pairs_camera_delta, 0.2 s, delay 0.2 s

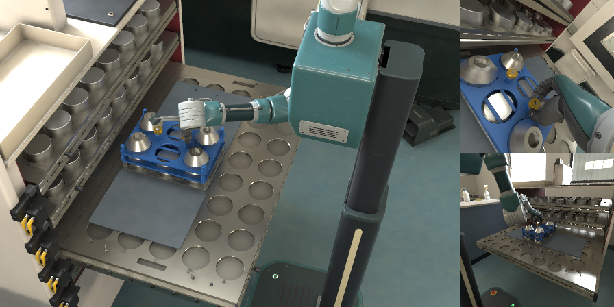R -132 -55 1757, -2 64 77, -11 -76 64, 23, tips 15 28 124, 24 65 126, 6 65 125, -10 42 57, -22 42 52. Base. Camera 1394, 1 -68 -73

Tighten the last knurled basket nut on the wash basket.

position x=+0 y=-2 z=-1 rotation rx=+0.7 ry=-23.1 rz=-24.9 grip=+10 thumb thumb_x=+0 thumb_y=-6 thumb_z=+0 index index_x=-1 index_y=+6 index_z=+0 middle middle_x=+0 middle_y=+6 middle_z=+0 ring ring_x=+0 ring_y=+0 ring_z=+1 little little_x=+0 little_y=+0 little_z=+1 | base forward=+0 left=+0 turn_left=+0.0
